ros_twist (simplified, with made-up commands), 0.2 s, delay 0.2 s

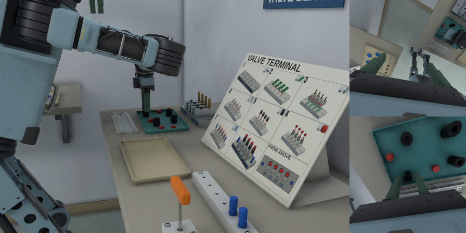R 425 15 40, 0 0 -100, -20 -98 0, 37. L 330 279 391, 0 0 -100, 0 -100 0, 110. Base. Camera -52 -1196 381, 42 86 -28, 90 -44 -1

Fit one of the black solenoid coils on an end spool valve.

right_twist: {linear: {x: 0.002, y: 0.000, z: -0.005}, angular: {x: 0.00, y: 0.00, z: 0.00}}
right_gripper: {position: 0.037}
left_twist: {linear: {x: 0.000, y: 0.000, z: 0.000}, angular: {x: 0.00, y: 0.00, z: 0.00}}
left_gripper: {position: 0.110}
cmd_vel: {linear: {x: 0.000, y: 0.000}, angular: {z: 0.00}}
